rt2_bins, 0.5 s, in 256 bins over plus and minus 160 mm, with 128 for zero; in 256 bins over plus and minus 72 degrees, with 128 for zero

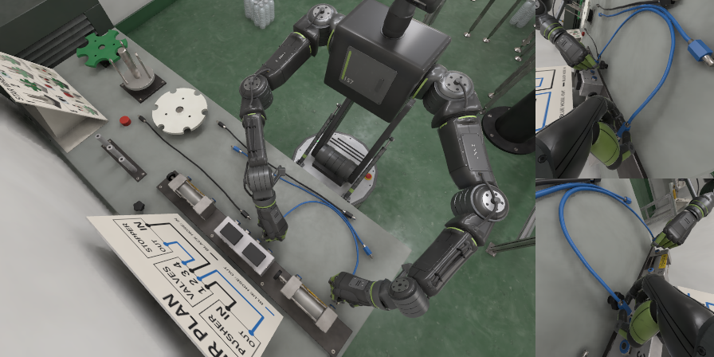R 639 62 36, 44 -13 -89, 0 99 -14, 3, tips 19 33 107, 18 58 108, 6 46 61, -10 44 54, -22 43 50. L 639 340 38, 44 13 -89, -1 99 14, 3, tips 19 -33 106, 18 -58 108, 6 -45 62, -10 -43 56, -23 -42 50. Base. Camera 750 200 885, -28 -28 -92, -66 75 -3

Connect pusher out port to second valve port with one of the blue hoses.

0 128 127 128 128 128 128 255 128 128 128 128 128 128 128 128 129 128 128 129 129 128 129 129 127 128 128 128 128 255 128 128 128 128 128 128 128 128 128 128 128 128 128 128 128 128 128 128
